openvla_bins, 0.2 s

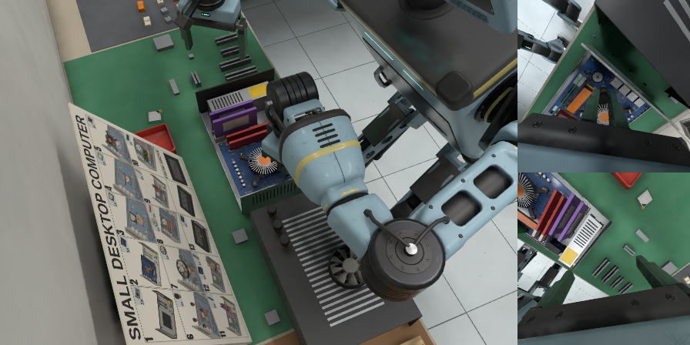R -92 -266 959, 2 52 86, -96 -21 16, 110. L 61 -17 921, 2 52 86, -65 66 -38, 17. Base. Camera 1641, -2 -51 -86

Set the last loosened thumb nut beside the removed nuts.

128 128 128 128 128 128 255 128 128 127 126 84 54 30 128 128 128
